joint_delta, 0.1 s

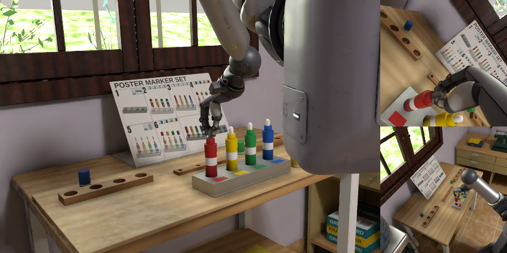R joints 143 28 -77 131 125 -49 -131, 179 -519 160, 5 -2 -100, 58 -81 5, 5, tips 13 29 104, 19 46 105, 5 46 105, -9 36 47. Torso joints 834. Base. Camera 231 371 365, 0 -98 -21, -100 1 -4

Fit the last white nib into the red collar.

R498502503500505499497495t501508498i499496499m499495498r500500500
